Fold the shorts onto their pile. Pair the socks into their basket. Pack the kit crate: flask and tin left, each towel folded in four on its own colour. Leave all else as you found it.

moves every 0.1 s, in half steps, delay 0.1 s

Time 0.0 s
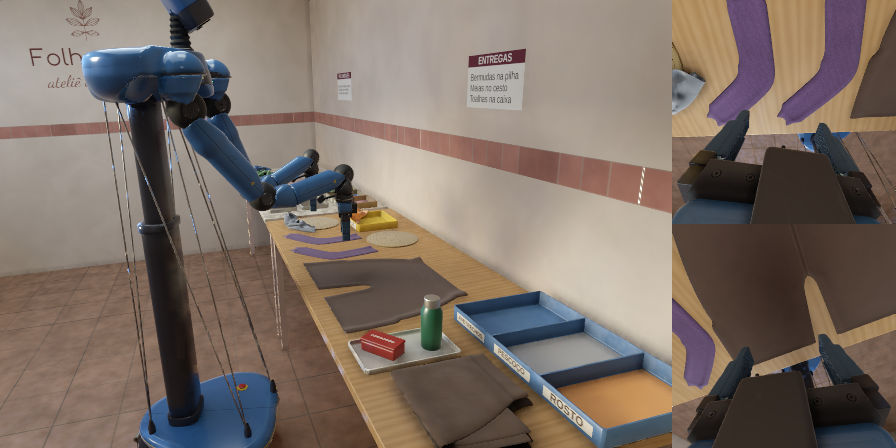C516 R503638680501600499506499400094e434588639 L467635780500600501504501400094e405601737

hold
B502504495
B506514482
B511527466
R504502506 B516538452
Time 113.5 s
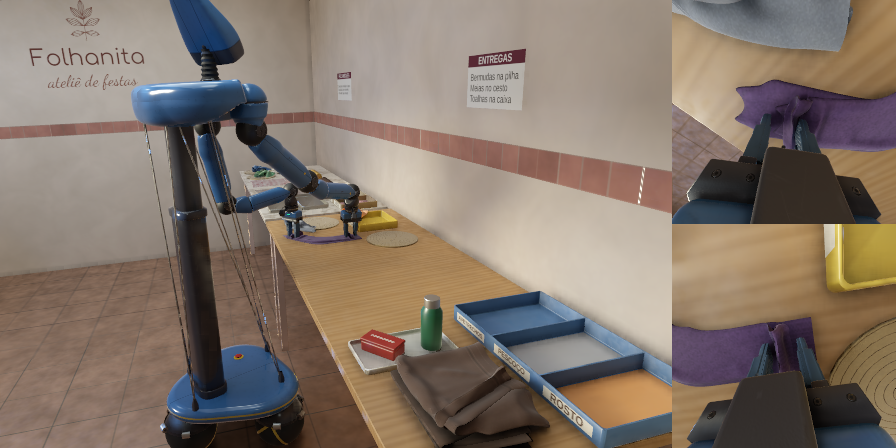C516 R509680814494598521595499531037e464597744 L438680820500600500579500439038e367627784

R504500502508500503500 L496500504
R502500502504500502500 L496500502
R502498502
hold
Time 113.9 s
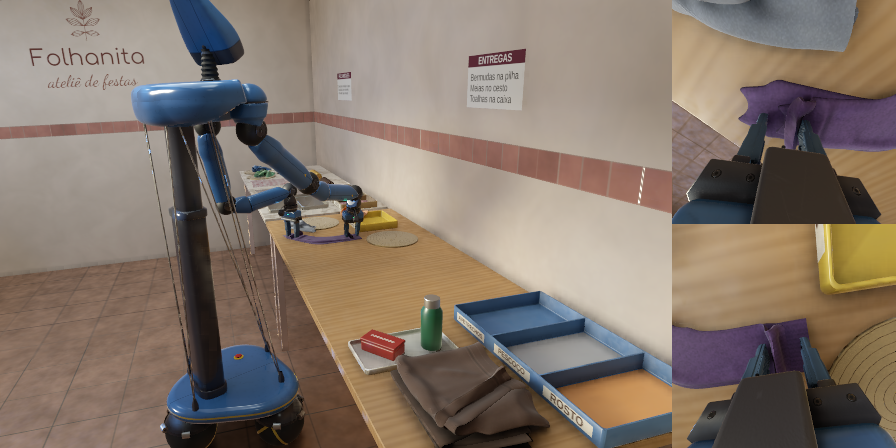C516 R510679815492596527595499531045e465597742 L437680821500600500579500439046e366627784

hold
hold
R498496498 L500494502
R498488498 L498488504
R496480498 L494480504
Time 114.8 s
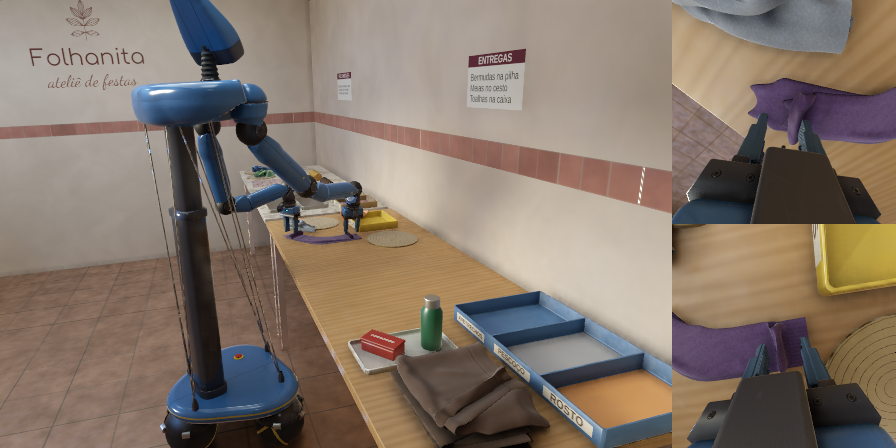C516 R509674814492596527595499531045e463601740 L436674822500600500579500439046e366627784

R484482493498504500507 L495476512502502500500
R477482489496508500500 L495476512502504496500
R469482486496510498510 L493474514502504494504
R459482483494514498500 L493474516504504492500
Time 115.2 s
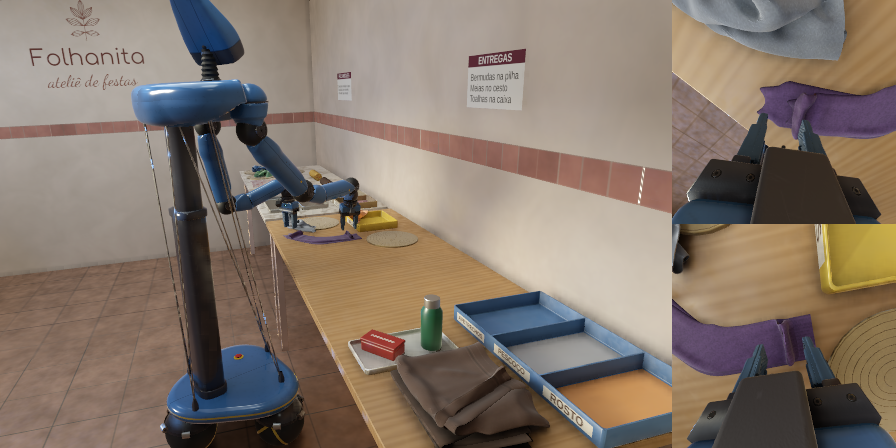C516 R506670813494596526596499528052e459606737 L435669825501600501578500438046e367627784

R453482483492516499504 L495474518506506492500
R449486483490518499500 L495474522507508490500
R447488485490520497504 L494474524507508490500
R447490485490522497500 L492474524507508490500
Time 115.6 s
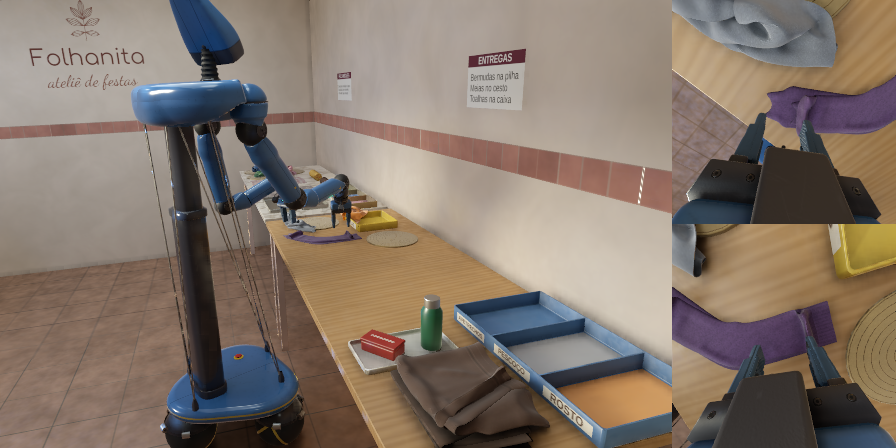C516 R496666809498598521599498516060e451612732 L433663829508600505575497434050e365628784

R445490482490522497503 L493476522507508488500
R445488482490520497500 L493476518507508488500
R447488483490520497504 L493476518509508491500
R451490485490520499500 L495478518509508491500
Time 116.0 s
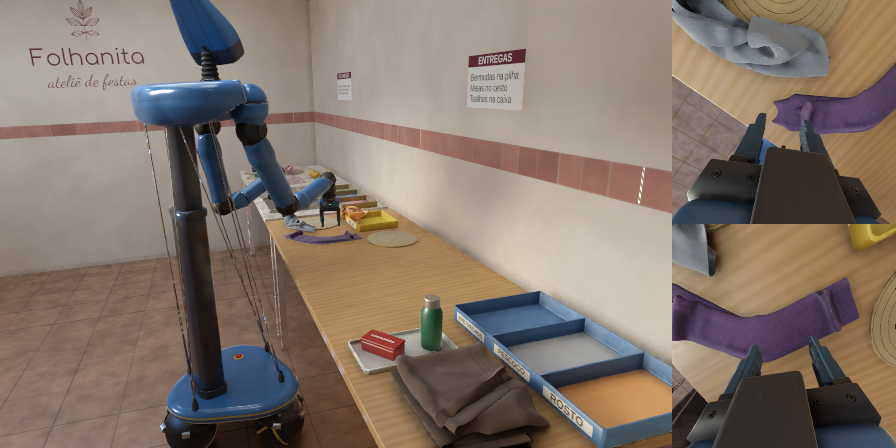C516 R484663805504599514600496500067e442617729 L432657834517598509571494429050e363628783

R455492487492518499504 L495482516507506490500
R463494488492514499500 L495486514504504492500
R471496490494512500500 L497490512504504494500
R482498495496508500500 L500494506502504496500
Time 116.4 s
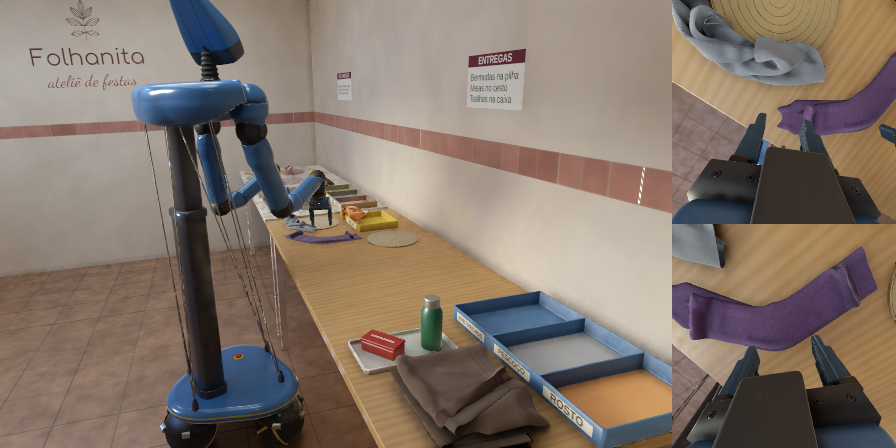C516 R473661802506600506599495485075e437619727 L430653838525596513566493425050e360628782

hold
hold
hold
R498510500
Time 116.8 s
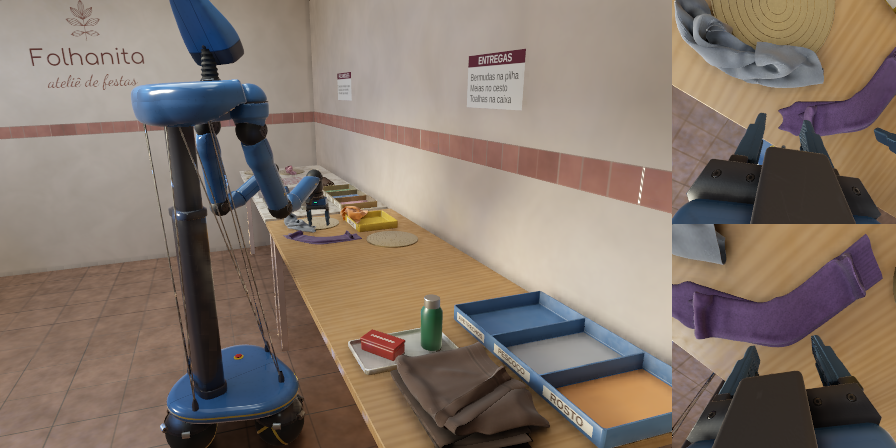C516 R472661801507600505598494483075e436619727 L430653838526596513565493424050e360628782

R496522502498500502504
R494532502496500504500
R496536504496500506500
R498538506498500506500
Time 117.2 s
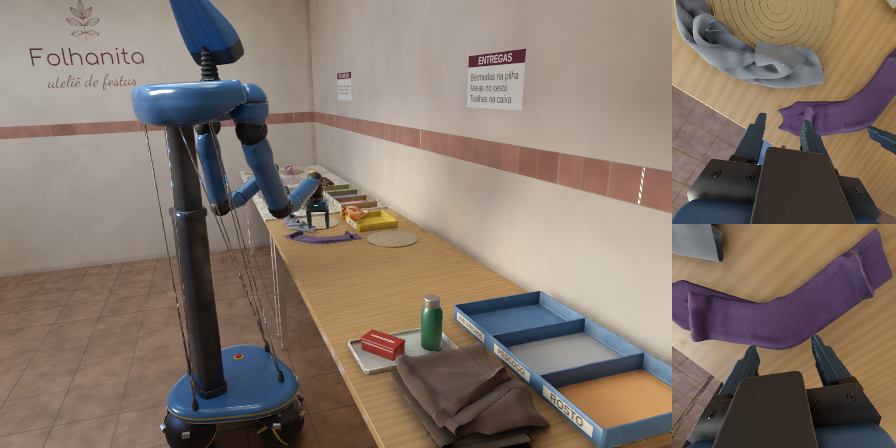C516 R471666802505600503598495483075e437619728 L430653838526596514565493424050e360628782

R500536504498500504500
R500534502
R498530500500500502500
R498526500
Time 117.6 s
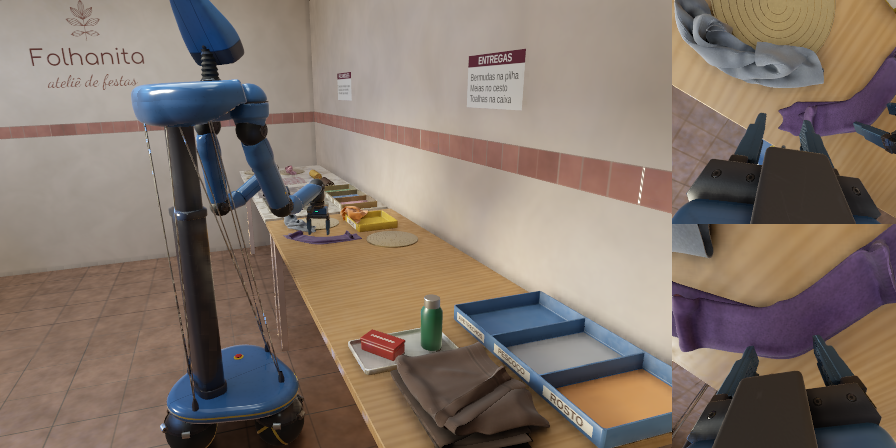C516 R471674803502600501599498483079e437618729 L430653838526596513565493424050e360628782

R498522500500500500503
R500520500
R500518500
R500514500500500500496
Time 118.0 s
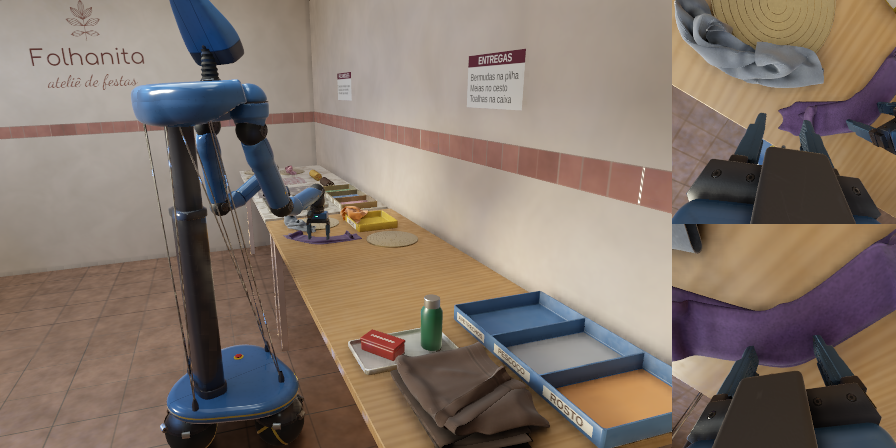C516 R470680803501600501599499483082e437618729 L430653838526596514565493424050e360628782

R498510500
R498506500500500500495
hold
R500504500
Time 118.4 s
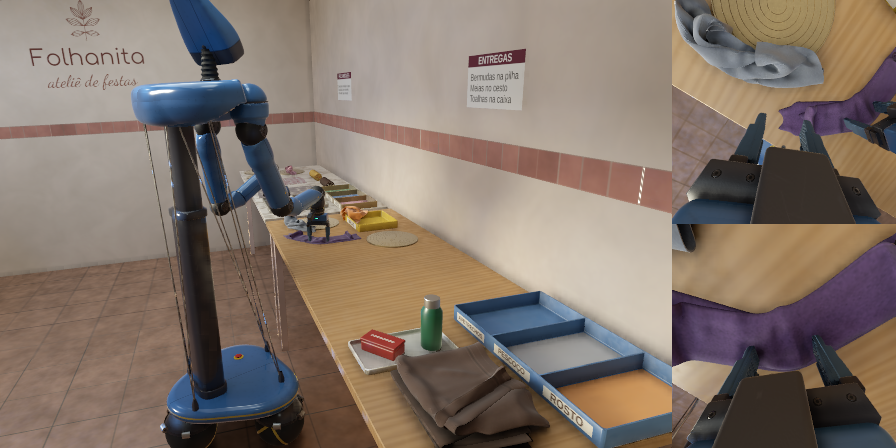C516 R470682803501600501599499483077e438618730 L430653838526596514565493424050e360628782

hold
hold
R500504498500500500504
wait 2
R500504500500500500492
R500504500500498500490
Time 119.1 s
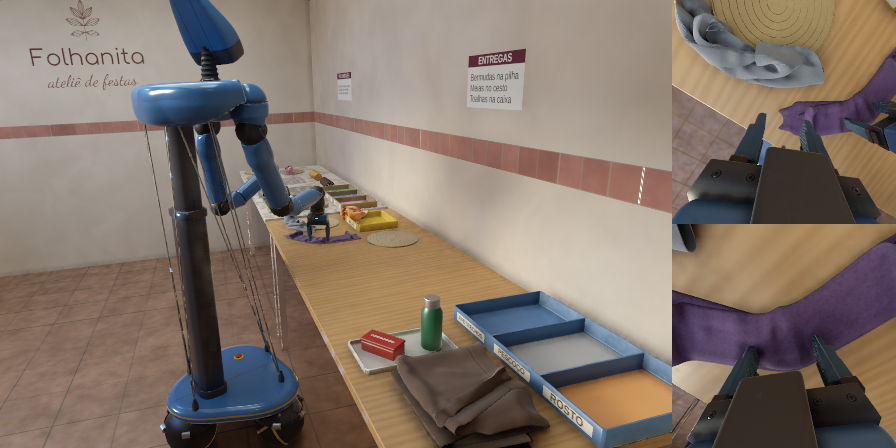C516 R470682803501600501599499483079e438618730 L430653838526596514565493424050e360628782

R500504498500498500490
hold
R498504498
hold
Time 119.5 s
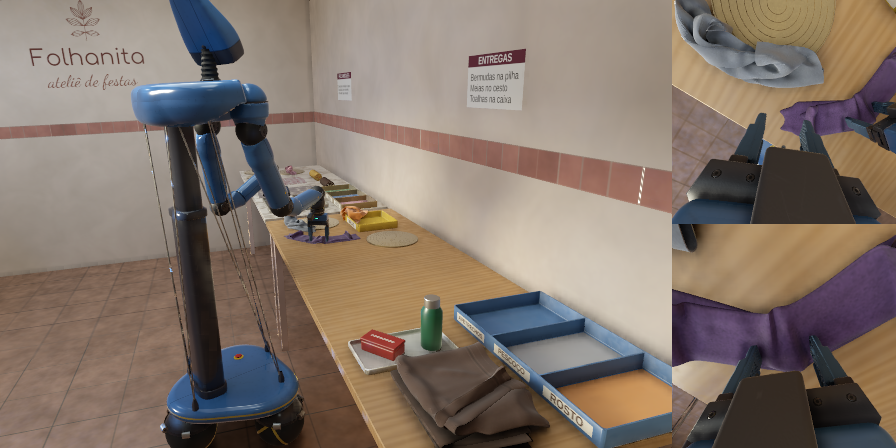C516 R470682803502600501599499484069e437618730 L430653838526596514565493424050e360628782

R500504498498502500493
hold
hold
hold
hold
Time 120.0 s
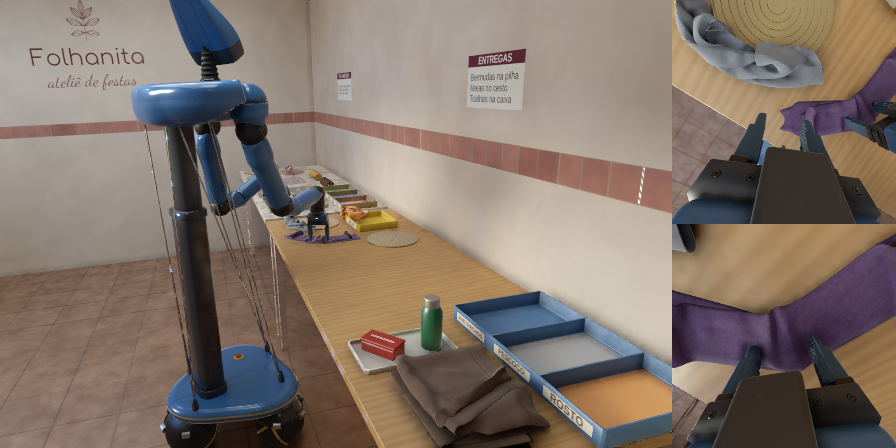C516 R470682803502600501599498483067e438618730 L430653838526596514565493424050e360628782

hold
R498504498500500502492
hold
R500504498
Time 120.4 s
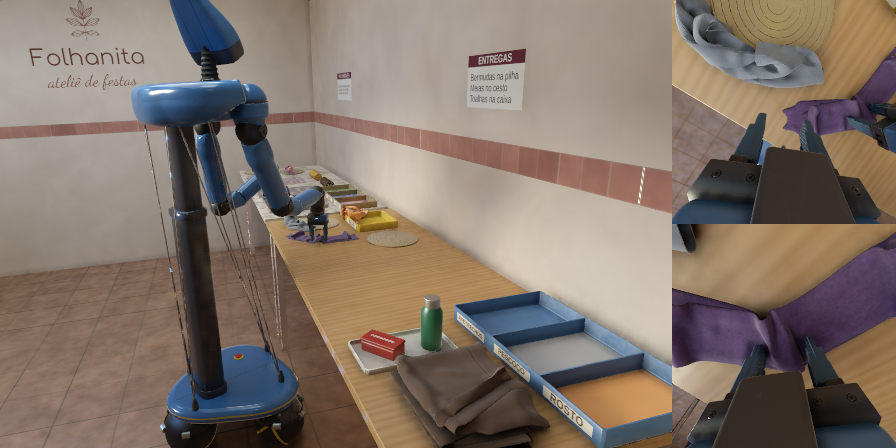C516 R470682803501600501599499483055e438618730 L430653838526596514565493424050e360628782

hold
R500504498500500500493
hold
hold
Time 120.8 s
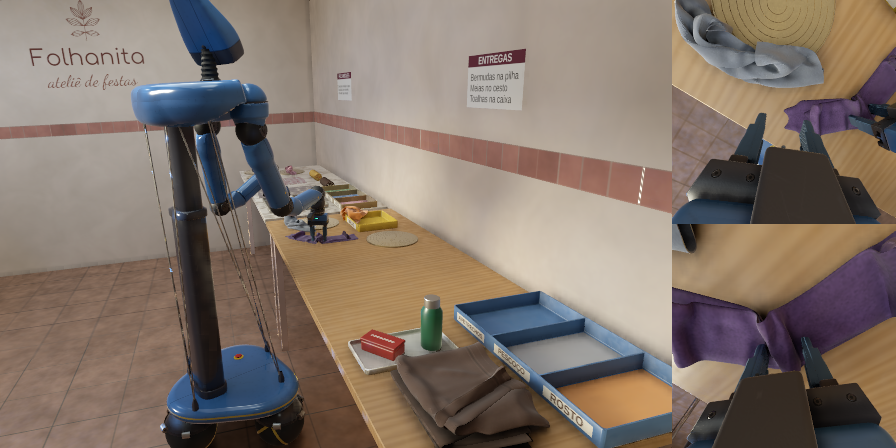C516 R470682803501600501599499483048e438618730 L430653838526596514565493424050e360628782

hold
R498504498498500500492
hold
hold
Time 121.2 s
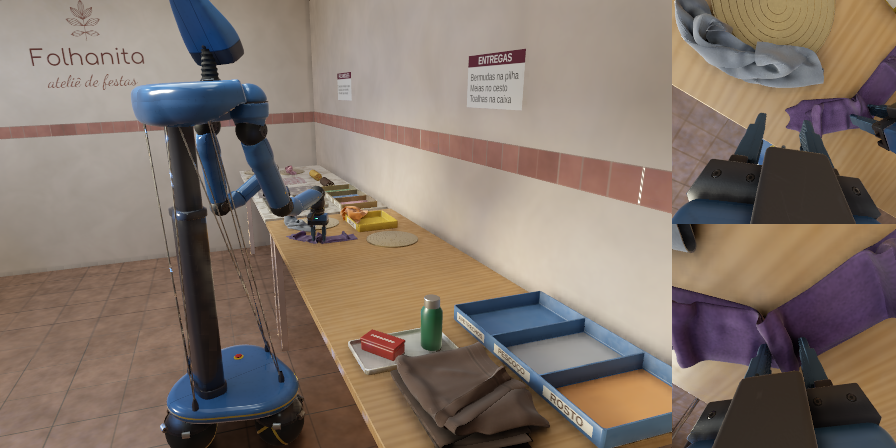C516 R470682803501600501599499483041e438618730 L430653838526596514565493424050e360628782

hold
R500504498500500500493
hold
hold
hold
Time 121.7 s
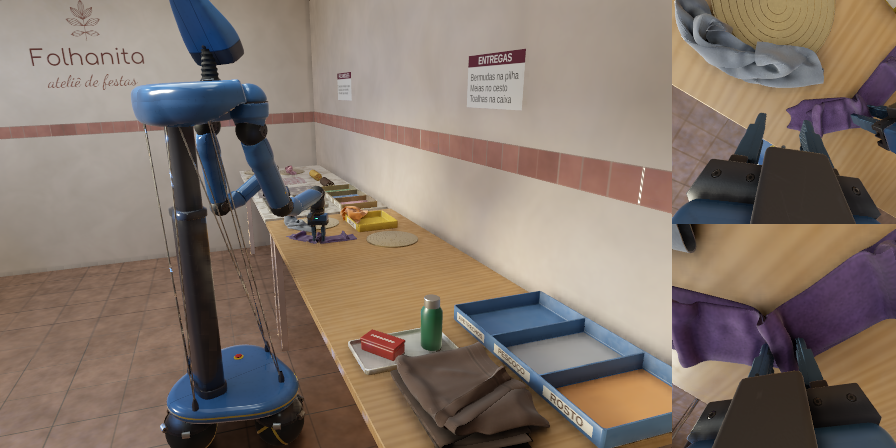C516 R470682803502600501599499483034e438618730 L430653838526596514565493424050e360628782

R500504498500500500492
hold
hold
hold
R498504498498500502493
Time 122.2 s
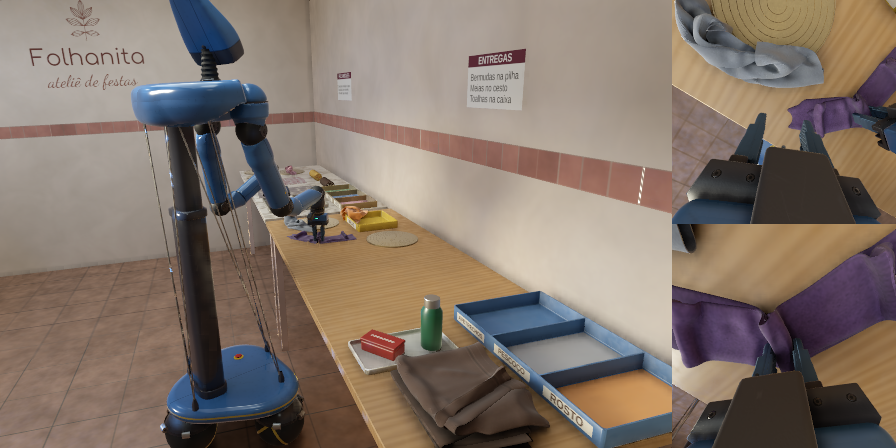C516 R470682803502600501599499483027e437618730 L430653838526596514565493424050e360628782

hold
hold
hold
R500504498500500500492
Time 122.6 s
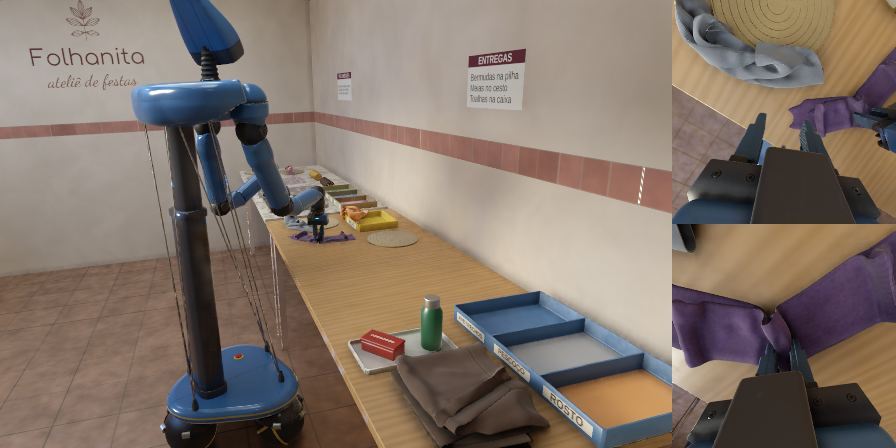C516 R470682803501600501599499483020e438617730 L430653838526596514565493424050e360628782

hold
hold
hold
R500504498500500500494
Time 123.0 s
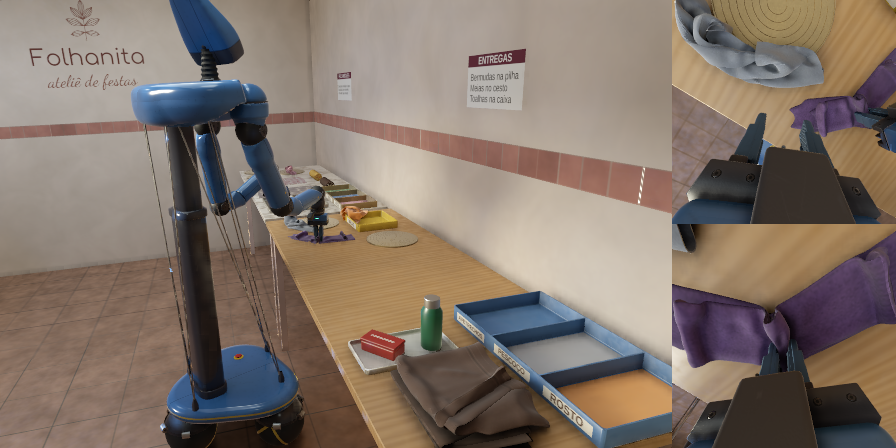C516 R470682803501600501599499483014e438618730 L430653838526596514565493424050e360628782

hold
hold
hold
R498504498498500500495
R498504498498500500495
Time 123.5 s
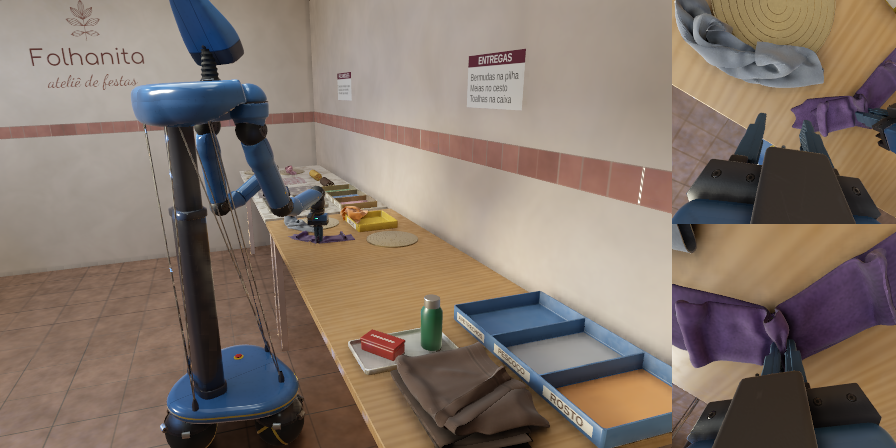C516 R470682803501600501599499483008e438618730 L430653838526596514565493424050e360628782

hold
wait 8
R500492498
R498480498500498500500
R500468500
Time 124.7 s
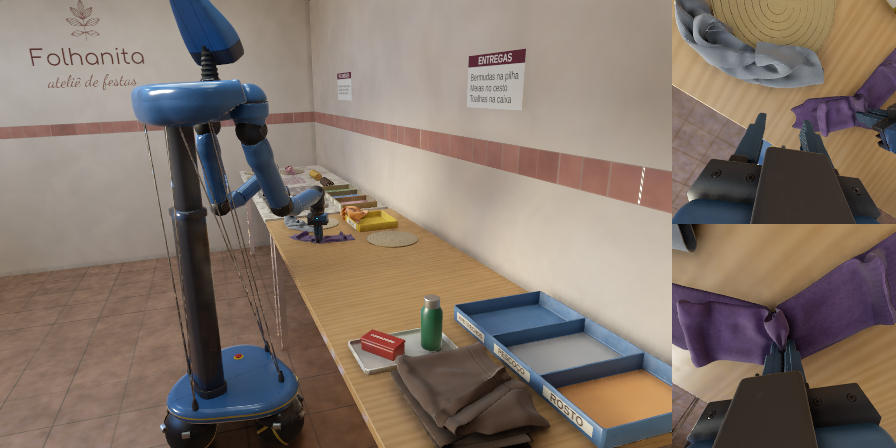C516 R470681803502600500599499483008e437618730 L430653838526596514565493424050e360628782

R502458500502500498500 L500498500
R502452500502500496500
R500450500502498496500
R500446502502496496500
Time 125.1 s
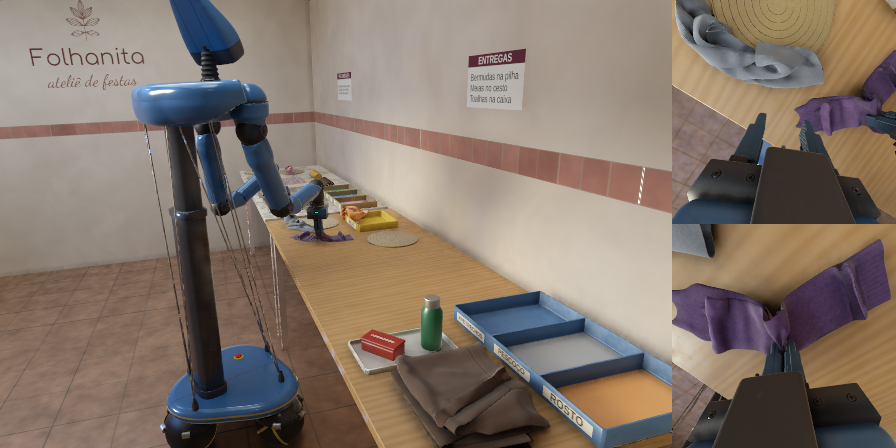C516 R471672803503600502599497484008e437618729 L430653838526596513565493424050e360628782

R502446502502498496500
R502446502502498496500
R500450500504496496500
R498454498504496494500
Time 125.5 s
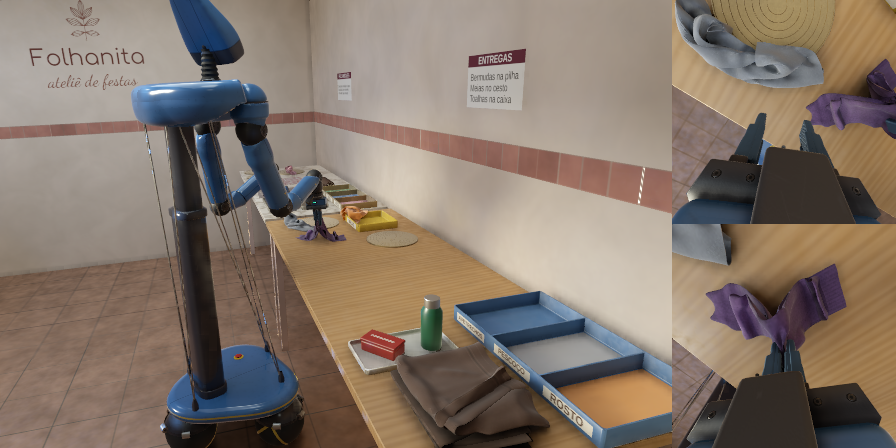C516 R471660803506600504599494486008e437618729 L430653838526596513565493424050e360628782

R498456498502496494500
R502458498502494494500 L500498500
R506462498503488492500 L500494504502500498500
R510462501501484490500 L500490506504502498500
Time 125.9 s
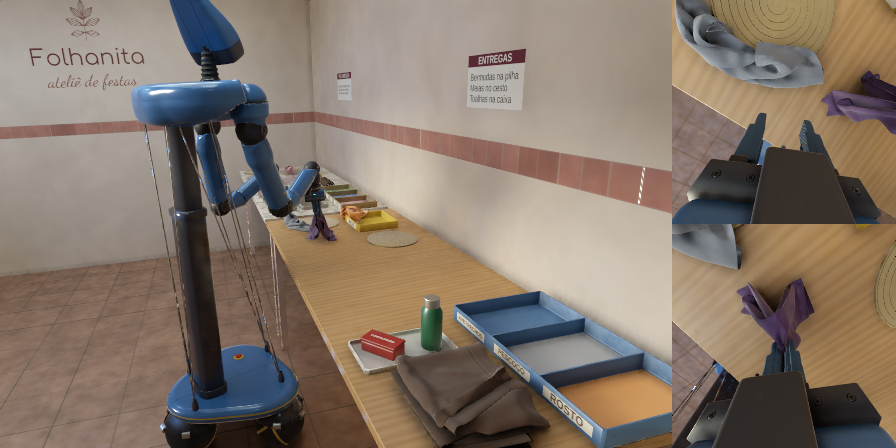C516 R471650803510599508599491490008e436618729 L430652838526596513565493424050e361628782

R512460501501480488500 L499488508504504496500
R516458501503476486500 L501484510506504496500
R518458501503474486500 L503480512506506494500
R520458499503472484500 L503478514508506495500
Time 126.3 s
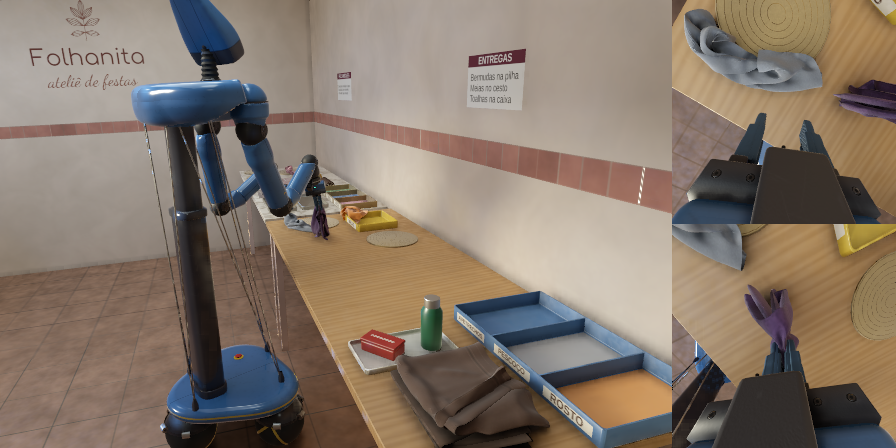C516 R473642803517598511598482505008e436618730 L430650840528595516563494423050e360628782

R520460497503470482500 L503478516508506495500
R522462497503470482500 L503476514508506495500
R522464497503470482500 L503476516508506493500
R520466497503470482500 L503478516508508493500
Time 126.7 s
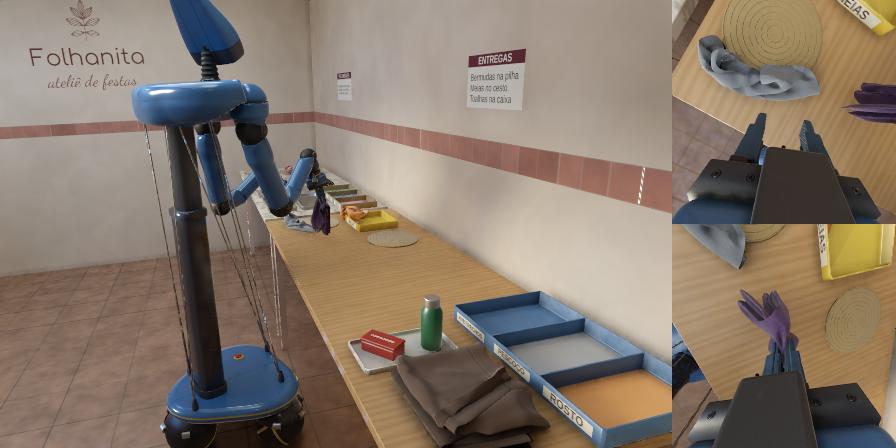C516 R478633803526595518592470525008e437618729 L431645843533592521559496420050e361628783

R518470497503470484500 L503478514510508495500
R518474497503474484500 L501478514508506495500
R518476497503476486500 L501482514506504494500
R516480499503478488500 L501484512506504494500
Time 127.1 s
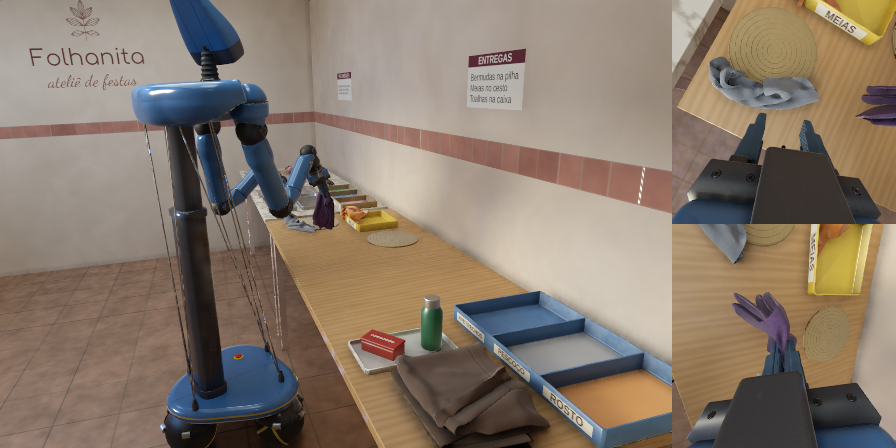C516 R482626802533591527580458544008e437619728 L432640847539589525555499416050e361628783

R512484499501482490500 L499486510506504496500
R506492498500490494500
hold
hold
